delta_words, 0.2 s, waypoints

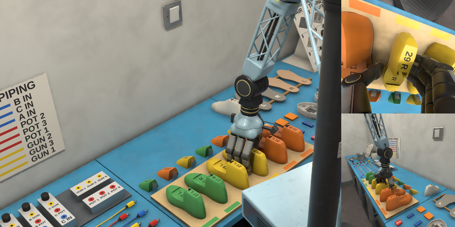R 169 1022 1322, -8 99 -7, -59 -10 -80, 61, tips 0 -48 176, 30 40 178, 0 36 178, -30 34 178. Camera 1067, -5 53 85, 100 9 0

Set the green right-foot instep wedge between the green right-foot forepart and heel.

R up 4 open 1t500500500i500500500m500500500r500500500
